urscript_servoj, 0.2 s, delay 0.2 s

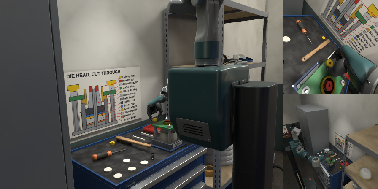R joints 108 77 -117 114 76 -45 23, 513 -283 156, -1 1 -100, 95 32 -1, 12, tips 15 28 124, 15 65 125, 6 45 63, -10 42 56, -22 41 51. Torso joints 850. Base. Camera -296 634 496, 69 -70 -16, -72 -70 -4
servoj([1.8860, 1.3500, -2.0427, 1.9827, 1.3276, -0.7872, 0.4082])
rq_move(224)
set_thumb([0.015, 0.028, 0.124])
set_index([0.015, 0.065, 0.125])
set_middle([0.006, 0.045, 0.063])
set_ring([-0.010, 0.042, 0.056])
set_little([-0.022, 0.041, 0.051])
set_torso([0.850])
set_base([0.000, 0.000, 0.0000])

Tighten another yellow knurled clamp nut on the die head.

servoj([1.8155, 1.2236, -1.9761, 2.0989, 0.9042, -1.2261, 1.4249])
rq_move(255)
set_thumb([0.017, 0.049, 0.117])
set_index([0.019, 0.044, 0.117])
set_ring([-0.010, 0.042, 0.057])
set_little([-0.021, 0.041, 0.051])
set_base([0.000, 0.000, -0.0002])
